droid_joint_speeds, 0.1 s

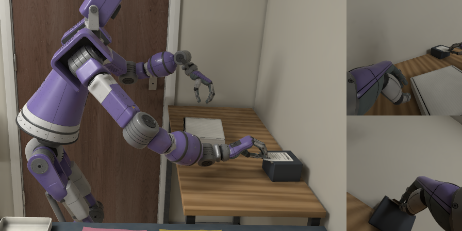R joints 64 41 -69 66 -75 -40 142, 698 -281 82, 87 -2 -49, 49 -1 87, 0, tips 15 41 124, 21 53 125, 5 54 126, -12 52 122. L joints 60 39 -27 98 60 -72 29, 561 160 155, -6 -42 -91, -99 15 0, 22, tips 15 -28 124, 21 -65 125, 4 -66 126, -12 -66 122. Torso joints 476. Base. Camera 111 -1710 748, 16 93 -33, 99 -15 6

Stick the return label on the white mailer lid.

[0.01, 0.02, 0.03, 0.08, 0.08, 0.03, -0.10, 1.00, 0.000, 0.000, 0.000, 0.000, 0.000, 0.000, 0.000, 0.000, 0.000, 0.000, 0.000, 0.000, 0.00, 0.00, 0.00, 0.00, 0.00, 0.00, 0.00, 0.77, 0.000, 0.000, 0.000, 0.000, 0.000, 0.000, 0.000, 0.000, 0.000, 0.000, 0.000, 0.000, 0.000, 0.000, 0.000, 0.00]
